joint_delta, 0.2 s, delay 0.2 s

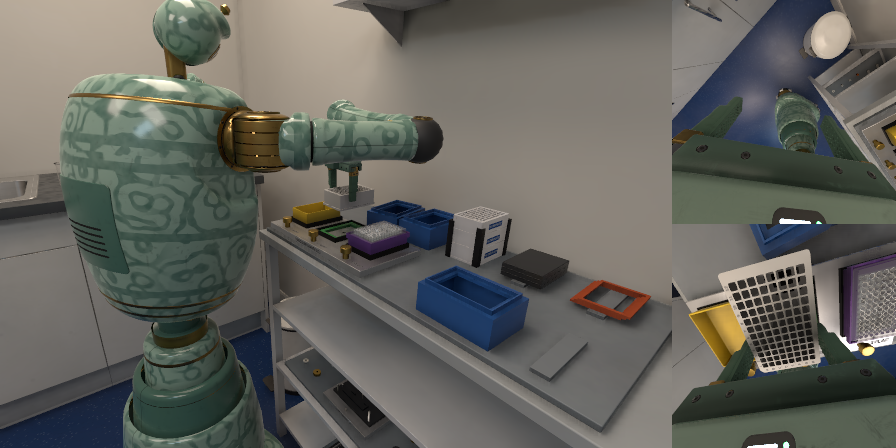R joints 97 50 -83 120 131 -117 131, 425 -200 143, 2 0 -100, -37 -93 -1, 81. L joints 134 75 -109 123 147 -121 106, 380 345 219, 0 0 -100, 29 -96 0, 110. Torso joints 305. Base. Camera -432 -717 400, 80 50 -33, 53 -85 1

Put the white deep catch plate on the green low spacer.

R431543483582407549501487 L501501500501500499501500 B500500500
